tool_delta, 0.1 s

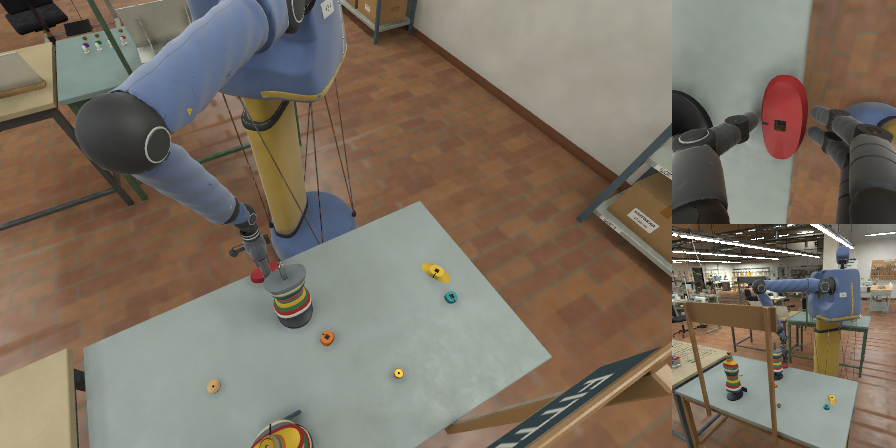R -265 1059 542, 9 98 -18, -45 20 87, 67, tips 0 -45 177, 15 44 178, -15 44 178. Base. Camera 1076, -1 82 57, 100 1 0

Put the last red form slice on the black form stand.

R500500501500500500490t500504500i500496500m500496500 B500500500
